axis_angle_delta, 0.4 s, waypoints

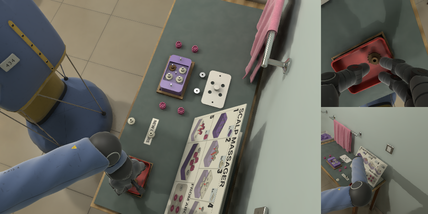R 725 -189 60, -3 -1 -100, -35 -94 2, 17, tips 0 -21 177, 15 19 178, -15 19 178. Camera 942 -239 1114, -23 30 -93, 87 48 -5

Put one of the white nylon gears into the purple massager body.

position: -0.4 3.2 3.5; rotation: 0.34 -0.24 0.91 0.3; gripper: 1.7; thumb: 0.0 -0.1 0.0; index: 0.0 0.0 0.0; middle: 0.0 0.0 0.0
